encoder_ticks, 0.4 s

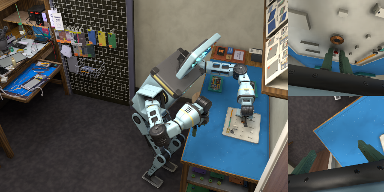R joints 130 51 -77 124 -71 104 -104, 389 -212 1057, 0 0 -100, 0 100 0, 110. L joints 125 26 -115 87 90 -104 167, 514 257 874, -18 56 -81, -96 -30 1, 17. Torso joints 394. Base. Camera 850 -1358 2329, -47 60 -65, 79 61 0
3527,2630,1172,3460,1245,3230,867,110,3465,2340,743,3041,3067,867,3943,17,394,0,0,2048

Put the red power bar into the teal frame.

3528,2629,1172,3461,1245,3230,868,110,3477,2382,770,3082,3069,895,3945,17,394,0,0,2048
